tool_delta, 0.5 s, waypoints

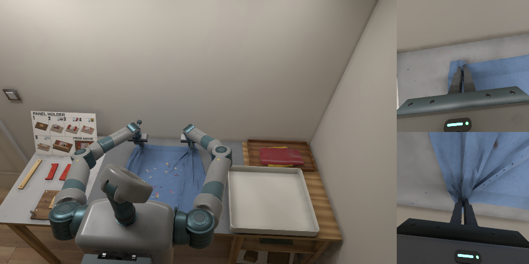R -28 1319 1197, 1 92 38, -100 0 4, 7. L -369 1320 1204, 2 93 38, 100 0 -4, 7. Base. Camera 1349, 1 70 71, 100 -2 0

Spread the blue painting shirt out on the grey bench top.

R470500518500489500499 L536498517501511500499 B500500500
